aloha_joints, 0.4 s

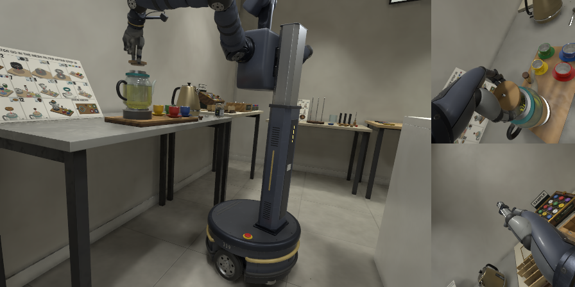R joints 30 115 -70 87 53 76 133, 388 -548 1170, 36 93 8, 90 -37 23, 0, tips 64 96 80, 23 80 105, 5 84 111, -13 79 106, -32 68 91. L joints 59 123 -62 102 134 -60 -50, 318 562 1060, 2 0 -100, -91 42 -2, 68, tips 15 -5 125, 24 -88 126, 6 -88 125, -10 -43 56, -22 -41 51. Torso joints 667. Base. Camera -601 1156 931, 61 -77 -19, -77 -63 7
[1.029, 2.138, -1.082, 1.780, 2.337, -1.054, -0.868, 0.70, 0.015, -0.005, 0.125, 0.024, -0.088, 0.126, 0.006, -0.088, 0.125, -0.010, -0.043, 0.056, -0.022, -0.041, 0.051, 0.523, 2.009, -1.226, 1.513, 0.923, 1.326, 2.329, 0.00, 0.064, 0.096, 0.080, 0.023, 0.080, 0.105, 0.005, 0.084, 0.111, -0.013, 0.079, 0.106, -0.032, 0.068, 0.091, 0.667, 0.000, 0.000, 0.000]

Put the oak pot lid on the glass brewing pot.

[1.049, 2.151, -1.130, 1.782, 2.344, -1.053, -0.908, 0.55, 0.015, -0.017, 0.125, 0.023, -0.083, 0.126, 0.006, -0.082, 0.125, -0.011, -0.042, 0.056, -0.022, -0.041, 0.051, 0.524, 2.010, -1.230, 1.512, 0.924, 1.330, 2.329, 0.00, 0.065, 0.096, 0.080, 0.023, 0.080, 0.105, 0.005, 0.084, 0.112, -0.013, 0.078, 0.106, -0.032, 0.068, 0.091, 0.667, 0.000, 0.000, 0.000]
